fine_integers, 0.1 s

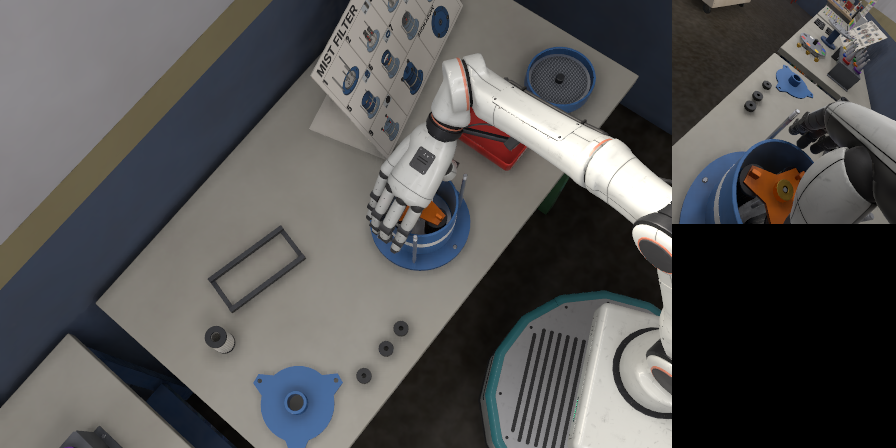R 568 -167 987, 0 0 -100, 38 93 0, 136, tips 19 -28 170, 32 167 169, 6 159 176, -19 160 169, -39 152 143. Camera 474 298 2308, 18 -27 -95, -95 -29 -9
56790,-16726,98664,6007,30824,8,13630,1859,-2760,16978,3175,16706,16855,582,15924,17640,-1880,16020,16944,-3861,15158,14271

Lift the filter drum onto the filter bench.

56838,-16674,98276,6002,30817,11,13630,1853,-2747,16982,3169,16744,16841,585,15922,17644,-1872,15997,16952,-3843,15191,14317
